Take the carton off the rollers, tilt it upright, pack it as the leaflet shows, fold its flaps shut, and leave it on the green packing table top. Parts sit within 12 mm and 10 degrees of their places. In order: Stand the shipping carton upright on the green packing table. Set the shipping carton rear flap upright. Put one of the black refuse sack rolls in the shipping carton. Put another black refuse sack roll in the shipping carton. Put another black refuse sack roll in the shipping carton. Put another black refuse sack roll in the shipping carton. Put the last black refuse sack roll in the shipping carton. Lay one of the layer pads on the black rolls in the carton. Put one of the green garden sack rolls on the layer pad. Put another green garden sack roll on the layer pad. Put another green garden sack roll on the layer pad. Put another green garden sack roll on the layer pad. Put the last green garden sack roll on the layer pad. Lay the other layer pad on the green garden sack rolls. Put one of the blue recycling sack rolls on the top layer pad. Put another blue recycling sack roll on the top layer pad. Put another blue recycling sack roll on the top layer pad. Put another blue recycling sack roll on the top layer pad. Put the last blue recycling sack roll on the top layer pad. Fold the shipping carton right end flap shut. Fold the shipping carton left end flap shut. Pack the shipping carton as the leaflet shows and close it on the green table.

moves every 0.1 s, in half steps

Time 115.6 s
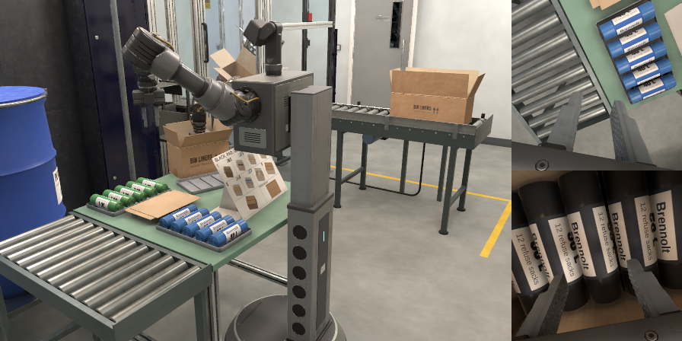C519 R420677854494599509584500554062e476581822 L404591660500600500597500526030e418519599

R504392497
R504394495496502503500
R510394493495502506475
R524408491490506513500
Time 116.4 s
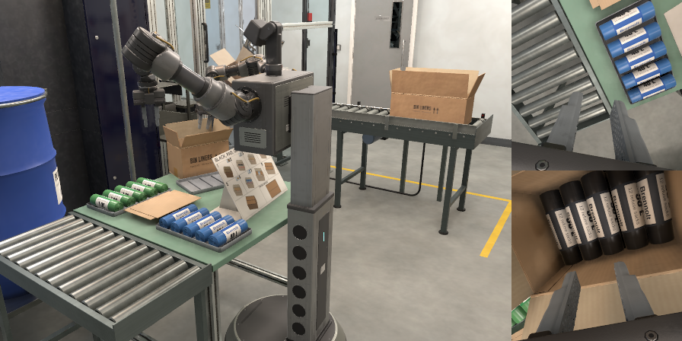C519 R429640850476597497586522546037e504558841 L404591660500600500597500526030e418519599

R541470488478512529500
R540470490479512530500
R540472494481512531500
R541472497481512531500
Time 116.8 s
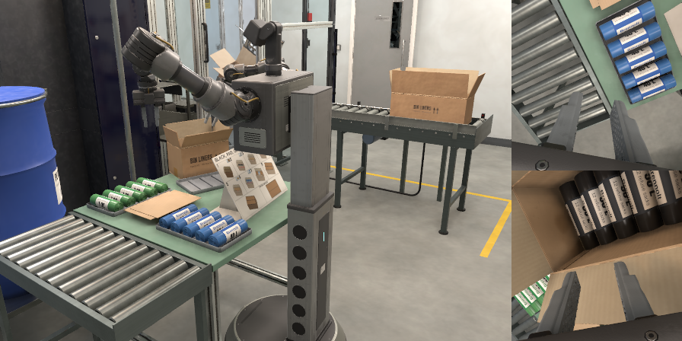C519 R437634848456589488582545534037e528562850 L404591660500600500597500526030e418519599

R541472502481512531500
R539472501483512532500
R537474502485512528500
R526482501489508519500
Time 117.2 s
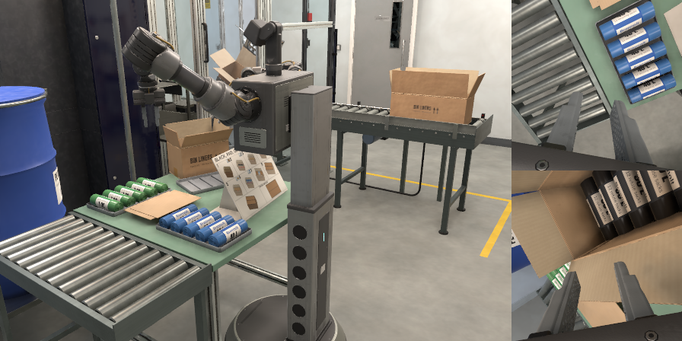C519 R444629848439577484574563523037e550568852 L404591660500600500597500526030e417519599

hold
hold
hold
hold
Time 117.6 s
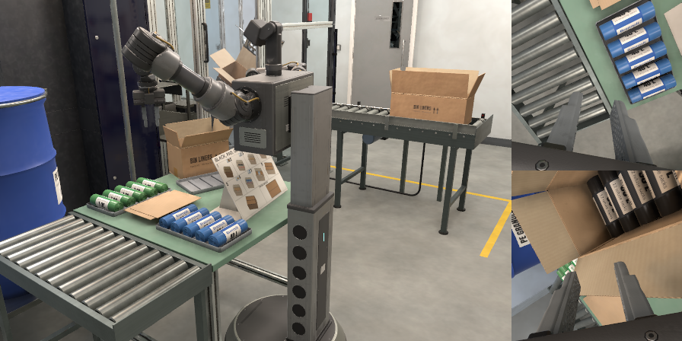C519 R446627848434573482571568519037e554569852 L404591660500600500597500526030e418519599

B499500503
B494500511
B488500524
R500498496 L503500495 B481499538
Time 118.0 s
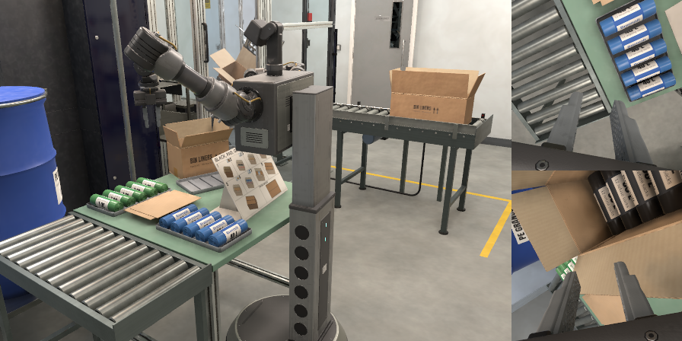C519 R443628845435573480570568521037e551569852 L406591656500600500596500528030e422519595

B475499550
R500496491 B469498560
L504498495 B465498567
R501498498 B462497576
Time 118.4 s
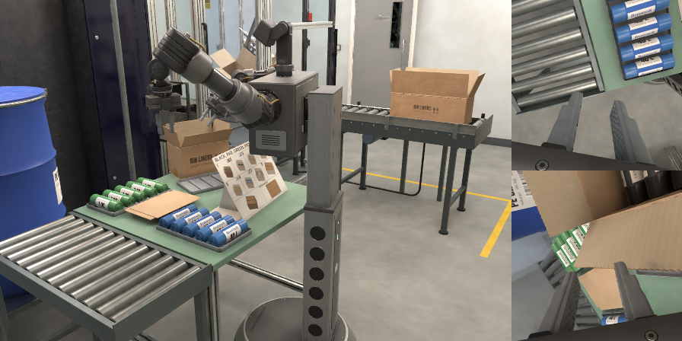C519 R430627823439573470566568532037e535569848 L425592630500600500590500544030e451519573

R502498501 B460497578
L503500499 B459497581
B459497579
B460497578
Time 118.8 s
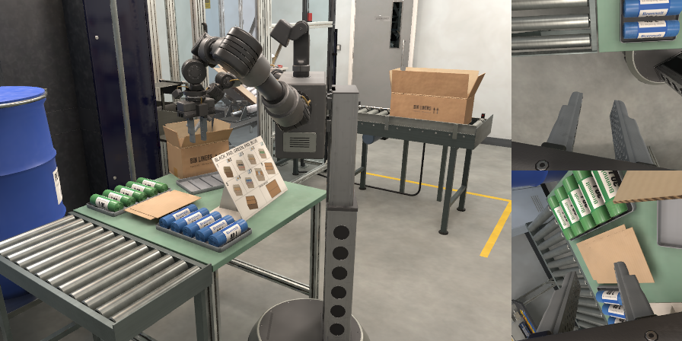C519 R418627790447573457557568546037e514569838 L457592601500600500578500563030e495520552

B463497573
B467498565
B471498555
B476499545
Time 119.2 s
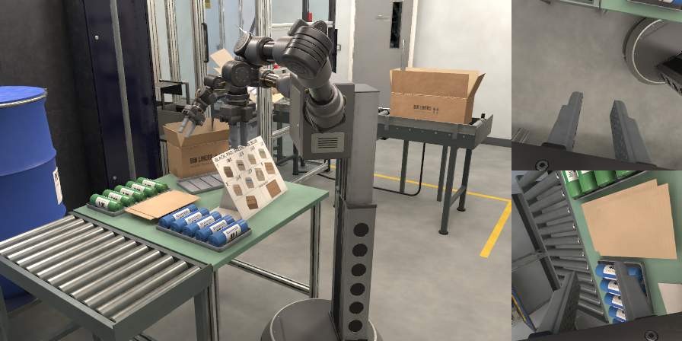C519 R414627762456573448547568556037e499569827 L489591583500600500564500577030e535520542

R498502504 L496500505 B482499535
B489499521
R498502504 L495500502
R497502505 L493500501
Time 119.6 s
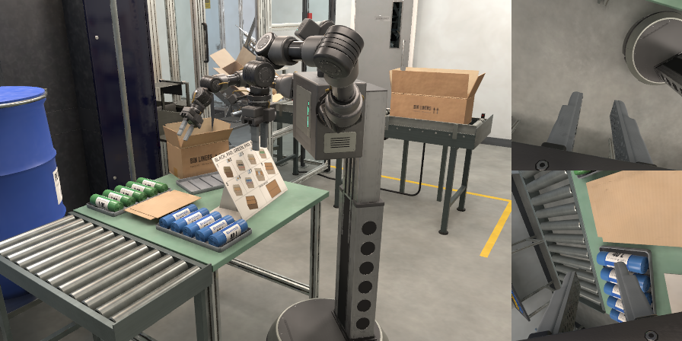C519 R415627751460573445543568559037e495569823 L502591579500600500559500581030e550520541

hold
R497502501
hold
hold
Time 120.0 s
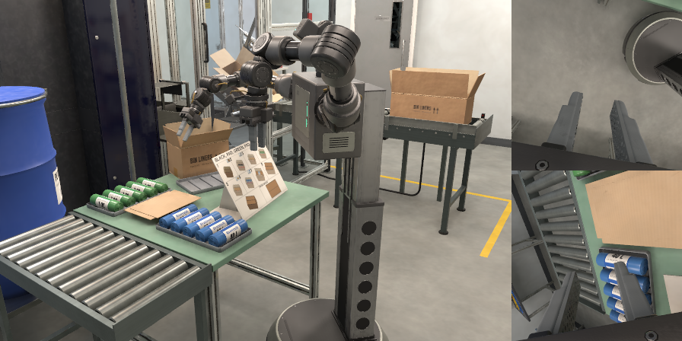C519 R414627752460573445543568559037e495569823 L500591579500600500559500581030e550519541

hold
L499500502
hold
hold
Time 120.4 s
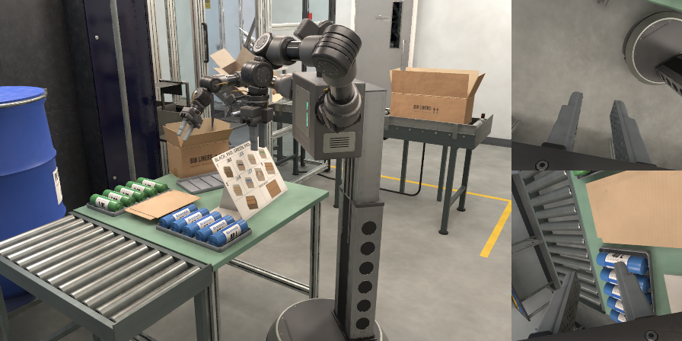C519 R414627752460573445543568559037e495569823 L501591579500600500559500581030e550519541

R502504501
R502532501
R503568504
R503600508500502500500
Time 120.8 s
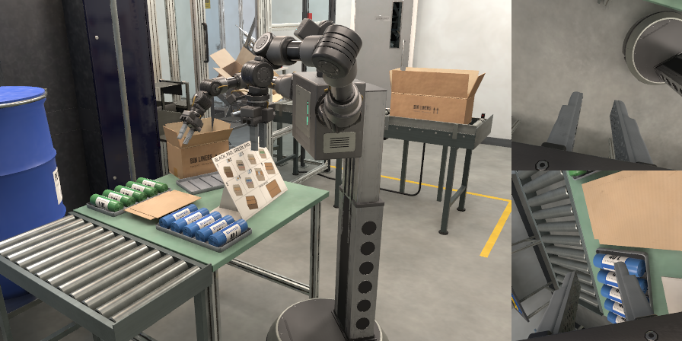C519 R414631752460573445543568559037e495572823 L501591579500600500559500581030e550519541

R502612510
R504616511
R505618509e492544489
R505618509e487548485
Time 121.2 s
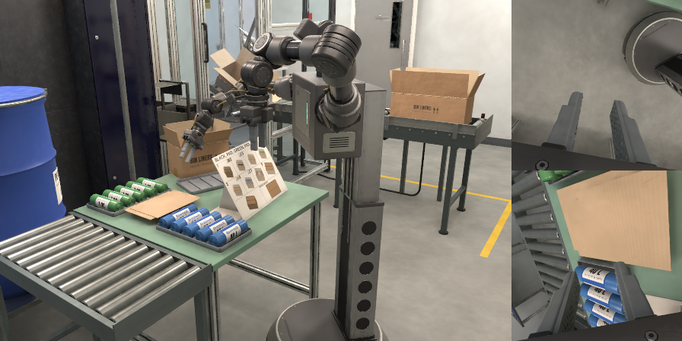C519 R415656754460573445543568559037e493581821 L501591579500600500559500581030e550519541

R503616508500502500500e484548482
R503606508
R503586508499502502500
R502552505
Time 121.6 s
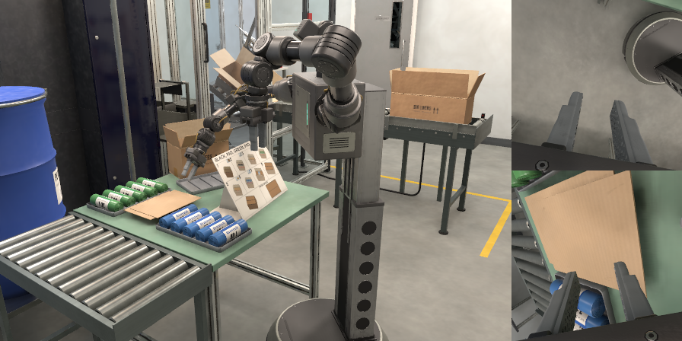C519 R416678755460573445544568558037e490591817 L501591579500600500559500581030e550519541

hold
R500500500
hold
hold
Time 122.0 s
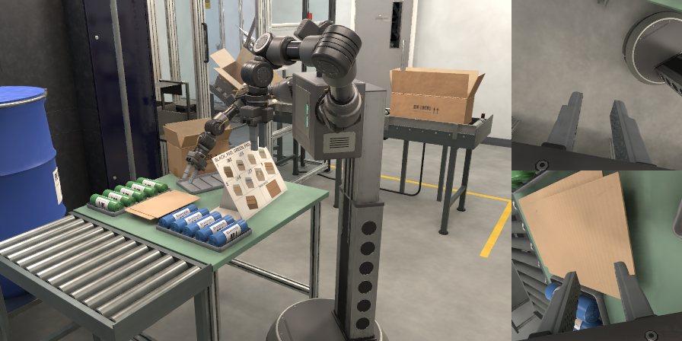C519 R416680755459573445544569558037e490592817 L501591579500600500559500581030e550519541

R499526502
R501554503
R502570501
R500566500
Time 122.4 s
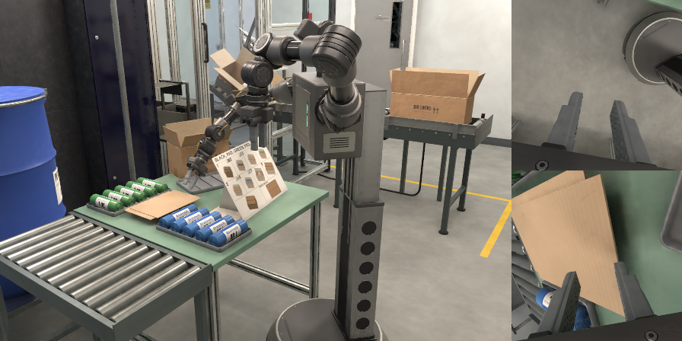C519 R416689756459573445544568558037e489598814 L501591579500600500559500581030e550519541

R499552497
R498540495
R493520488
R490508484
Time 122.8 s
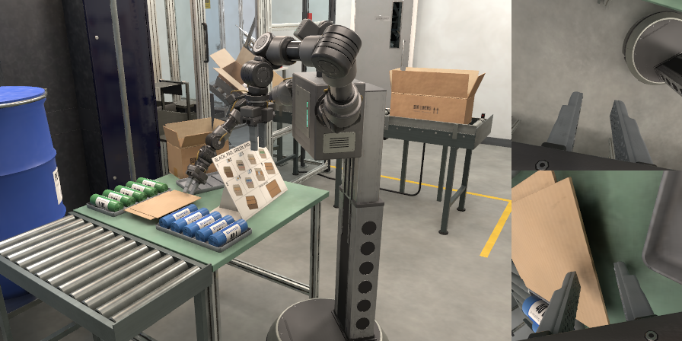C519 R415698755459573445544569558037e487603810 L501591579500600500559500581030e550519541

R488500483
R491498487
R494486493
R497472496
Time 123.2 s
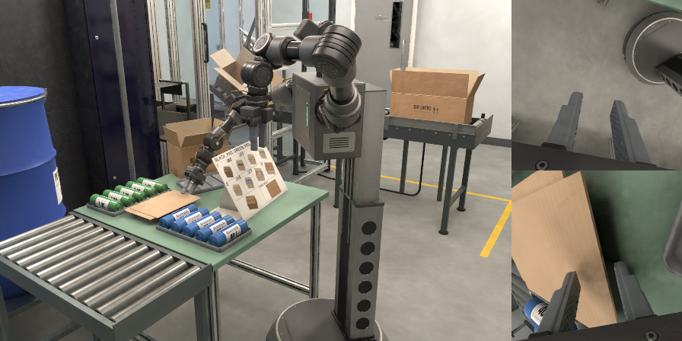C519 R413698752459573445544568558037e485604809 L501591579500600500559500581030e550519541

R498456499e500466513
R499446497
R494432493
R493424488
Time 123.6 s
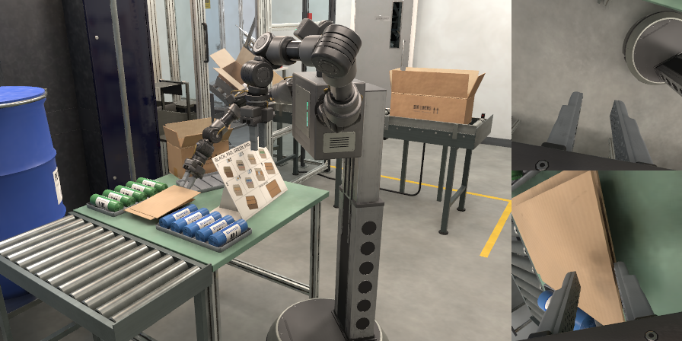C519 R413687751459573445544568558037e486596812 L501591579500600500559500581030e550519541

R486414482
R483412479
R480414473
R475416468
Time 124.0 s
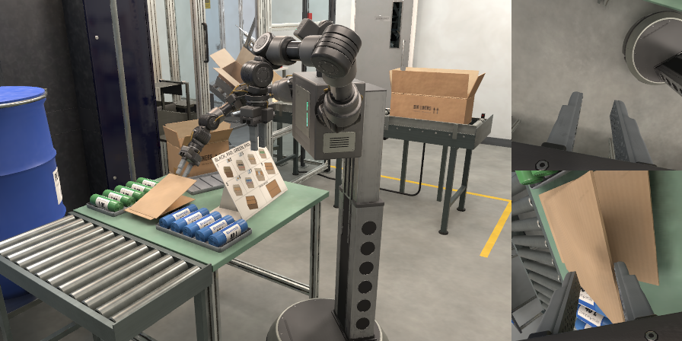C519 R410669747459573445544569558037e486588814 L501591579500600500559500581030e550519541

R473420463
R473428463e474462481
R473436463
R477448469
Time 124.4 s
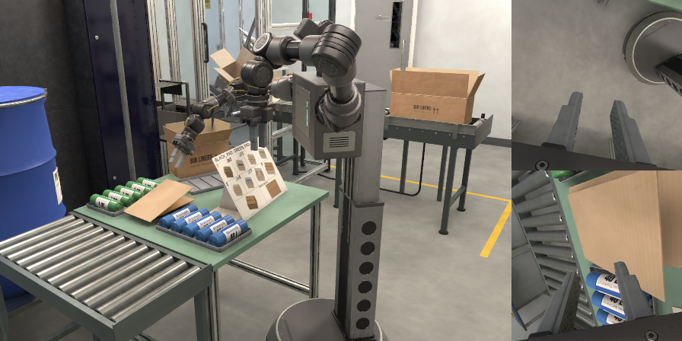C519 R404654740459573445544569558037e481581811 L501591579500600500559500581030e549519541

R487470481
R494488493
hold
R500500500500500500463
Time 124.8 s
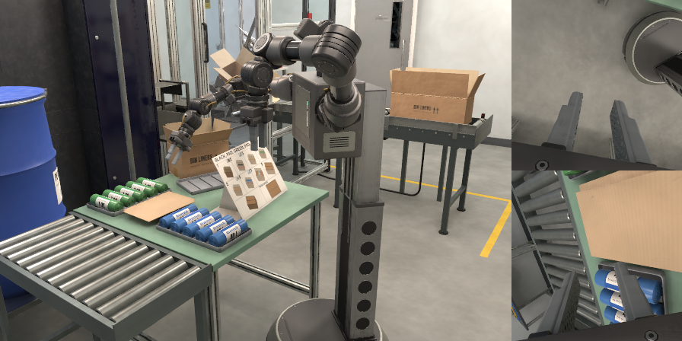C519 R402650738459573445544568558037e480579809 L501591579500600500559500581030e549519541

hold
hold
hold
hold
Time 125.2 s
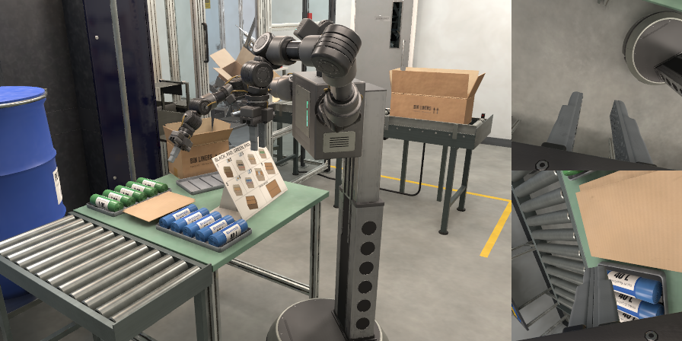C519 R402650738459573445544568558000e480579809 L501591579500600500559500581030e549519541

hold
hold
hold
B504500500
B516500500
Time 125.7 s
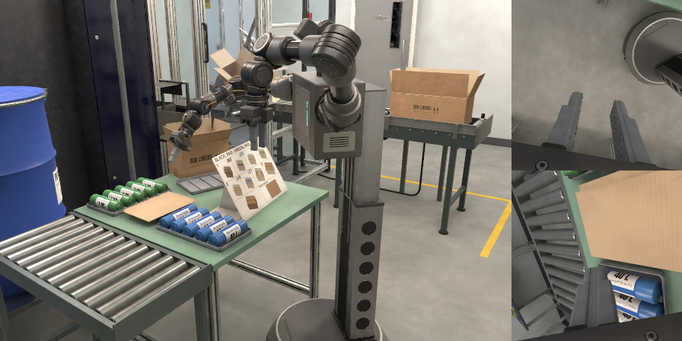C519 R402650738459573445544568558000e480579810 L500591579500600500559500581030e549519541

B532500503
B546501510
B553502515
B552502513
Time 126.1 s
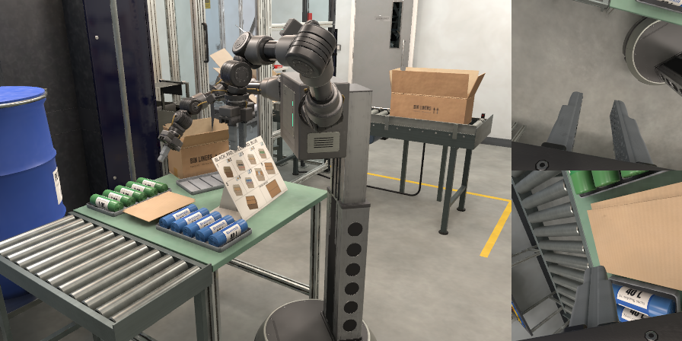C519 R386651739458573446545568557000e465579809 L482591579500600500560500580030e531519539

B544502511
B530502508
B514502507
hold
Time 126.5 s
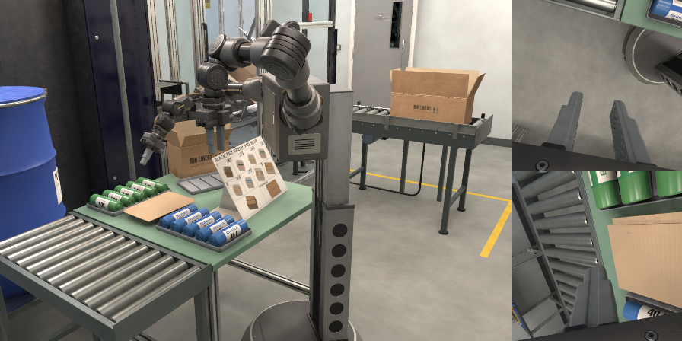C519 R371651733460573445544568558000e450579805 L470592575501600500558500581030e520519537

hold
hold
hold
hold
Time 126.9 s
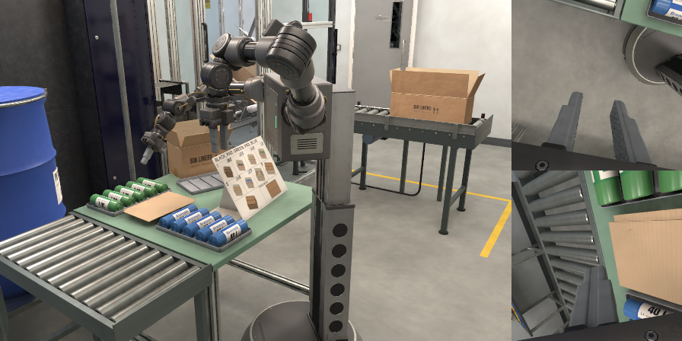C519 R373650733459573445544568559000e449579805 L472591575500600500558500581030e521519537

hold
hold
hold
hold
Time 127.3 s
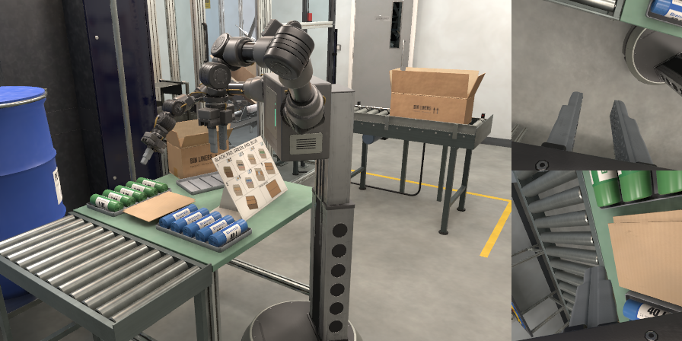C519 R373650733459573445544568558000e450579805 L471591575500600500558500581030e520519537

R501504498503500499537 B500500500
R509526491511502494500
R519550482522504490500
R528568478530504488500
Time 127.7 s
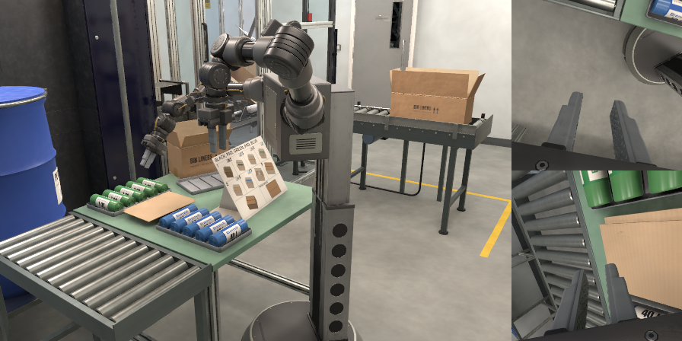C519 R374654732461577449546564561019e447579802 L471591575500600500558500581030e520519537

R532574475533506487500
R532576475535506487500
R529574476535506487500
R527572480535504486500e450508413
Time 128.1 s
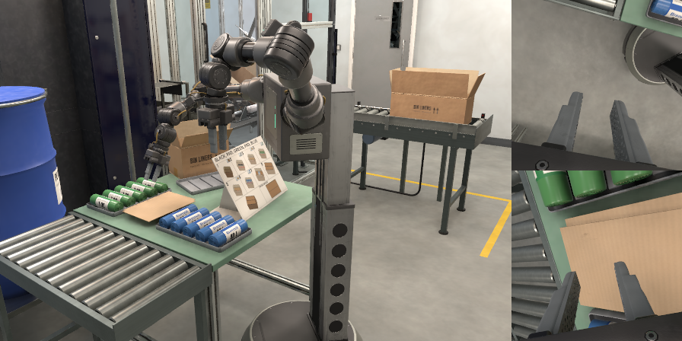C519 R380671727467590472554542573037e439582790 L471591575500600500558500581030e520519537

R525570481534504485500
R520566485534504483500
R517564488534502483500
R512560493534502483500
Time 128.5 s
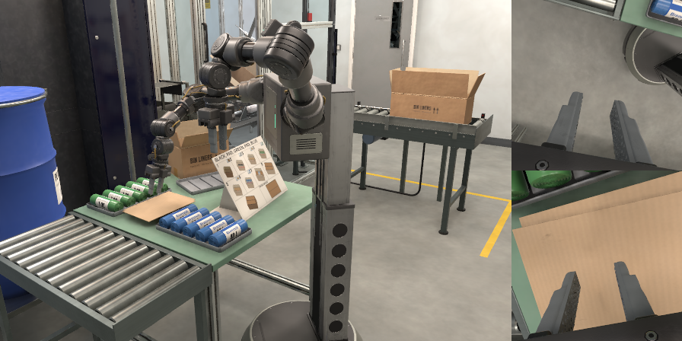C519 R384683724476597492559521578037e430585770 L471591575500600500558500581030e520519537

R509556495532502484500
R506548496521502488500
R504536497
R501518503503500499500
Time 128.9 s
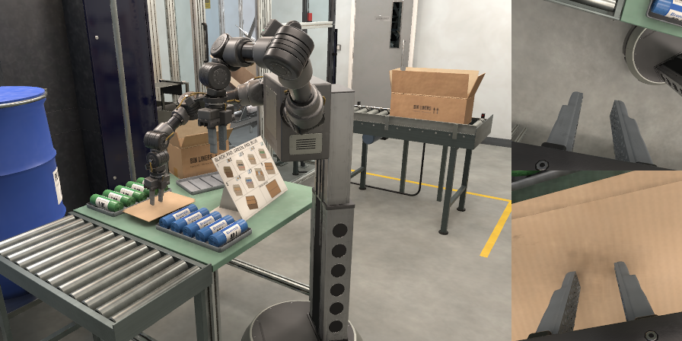C519 R386694722486599510561500579037e427592755 L471592575500600500558500581030e520519537

R501506503
hold
hold
hold
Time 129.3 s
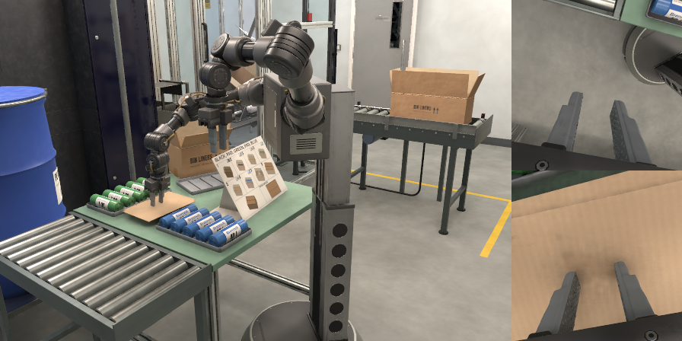C519 R386695723486598510560500580037e427592754 L471591575500600500558500581030e520519537

hold
R500502500
hold
R500504500
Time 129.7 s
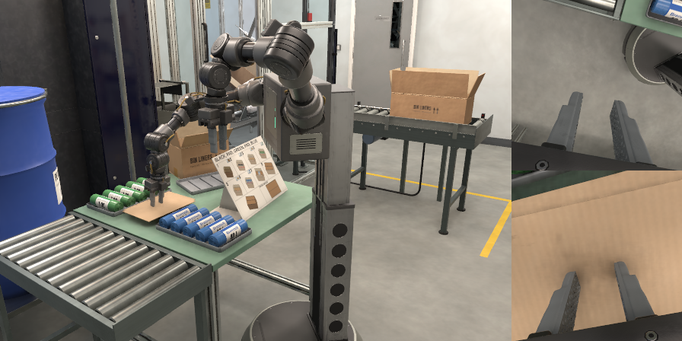C519 R386695723486598510560500580037e427592754 L471591575500600500558500581030e520519537

hold
R500502500
R503502504
R508504511
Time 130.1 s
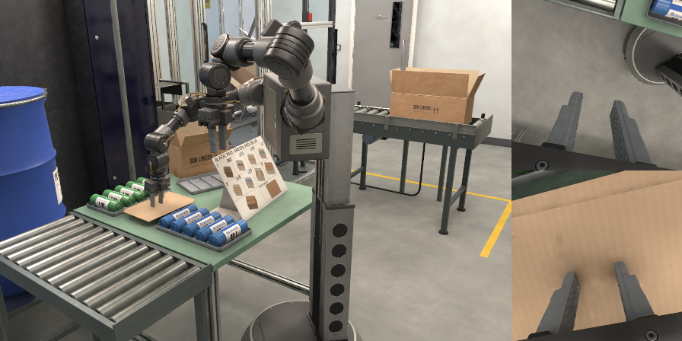C519 R386696723486598510560500580037e427593754 L471591575500600500558500581030e520519537

R512504517500498500500
R513504519
R514504522
R513504519
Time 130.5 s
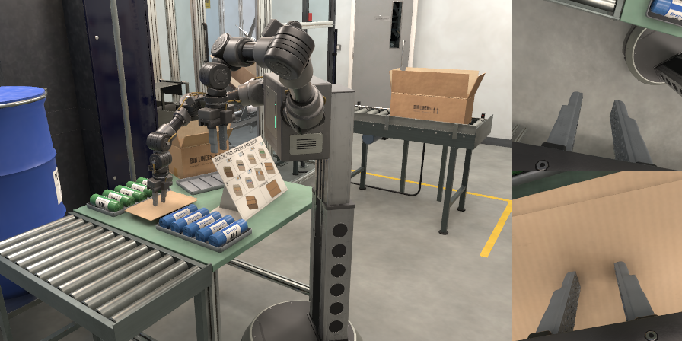C519 R388696726486598510560500580037e428592759 L471591575500600500558500581030e520519537

R513502519500498500500
R513502519
R513502519
R514502518500498500500
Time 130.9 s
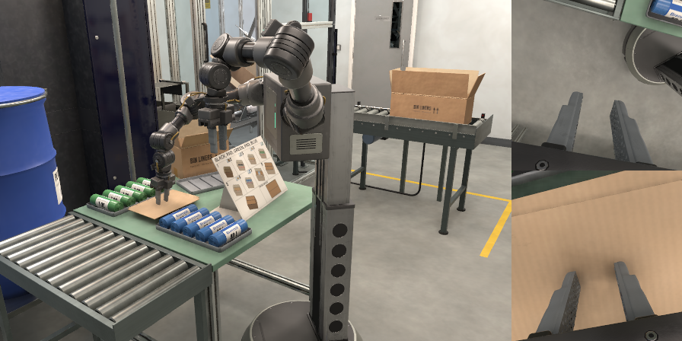C519 R391696730486598510559500581037e429592763 L471591575500600500558500581030e520519537

R509502513
R506502507
hold
hold
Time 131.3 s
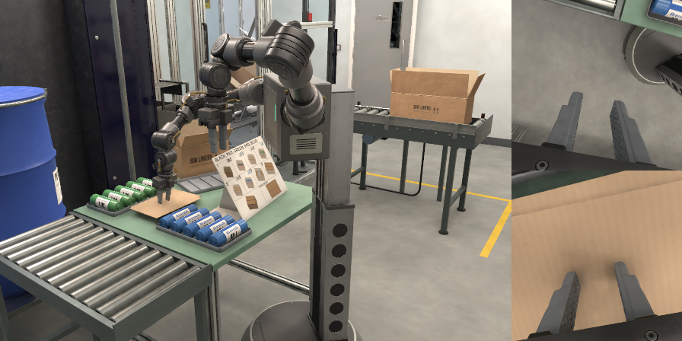C519 R392696731485598510558500581037e429591765 L471591575500600500558500581030e520519537

hold
R500502500
R494502493
R489502486
R485502480
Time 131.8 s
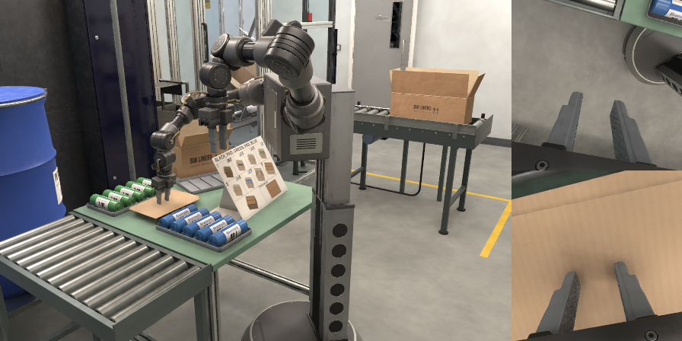C519 R391696730486598510558500581037e429592764 L471591575500600500558500581030e520519537

R483502479
R483502479
R485502480
R485502480
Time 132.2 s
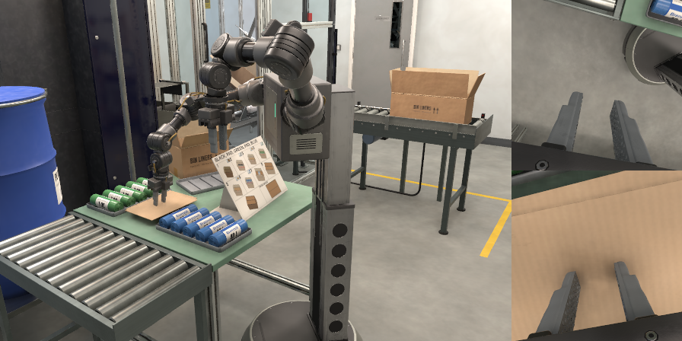C519 R388696726486598510558500581037e428592759 L471591575500600500558500581030e520519537

R486504482
R491504487
hold
hold
hold
